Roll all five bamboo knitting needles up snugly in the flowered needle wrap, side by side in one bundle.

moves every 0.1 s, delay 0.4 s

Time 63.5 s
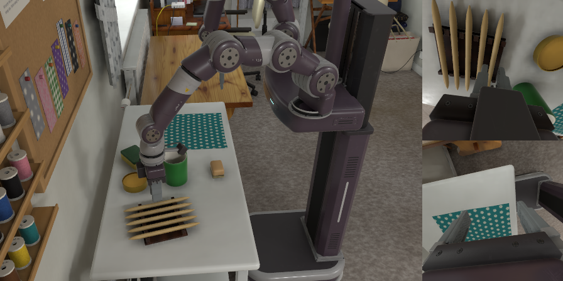C533 R498678621500600500600500506094e524556617 L460693472500600500471500596020e508587489

hold
hold
L501499500499500500480
hold
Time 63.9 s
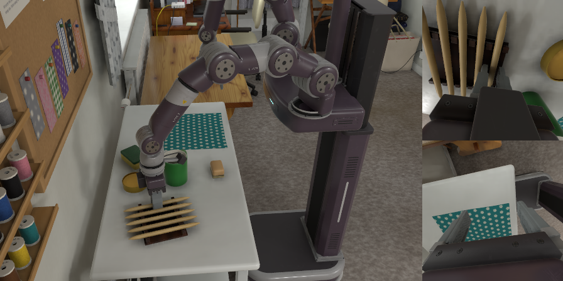C533 R498678621500600500600500506094e524556617 L459701472501600500471500596020e506594489

hold
hold
hold
hold
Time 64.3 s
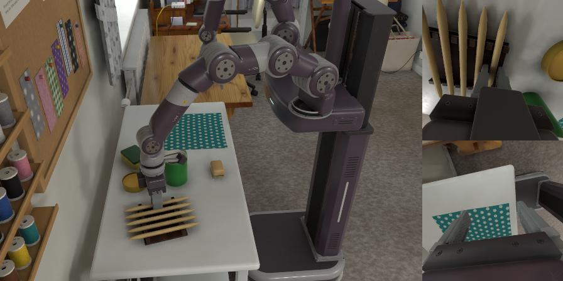C533 R498678621500600500600500506094e524556617 L459701472501600500471500596019e506594489

L501494501
L501482502
L503470505500502500500
L506462512500509500500
L508459519500515500500
L510458524500517499500
L511460527501518499500
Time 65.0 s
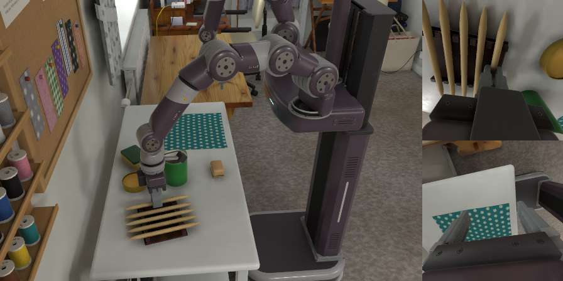C533 R498678621500600500600500506094e524556617 L459698472500600499471501596010e506591489

L512464531501519499500
L513470534500519499500
L515477537500518499500
L515484538501518499500
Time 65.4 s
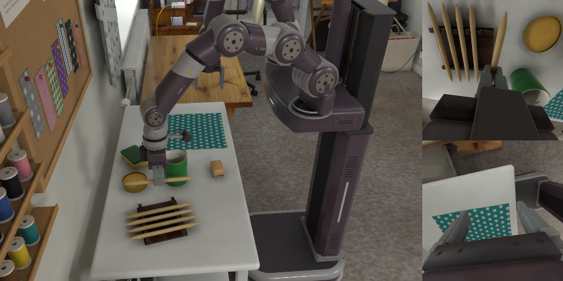C533 R498678621500600500600500506094e524556617 L462681479499600499489501599010e512576495

L515489540501519499500
L516494542500519499500
L517497544500519499500
L518499547501519499500
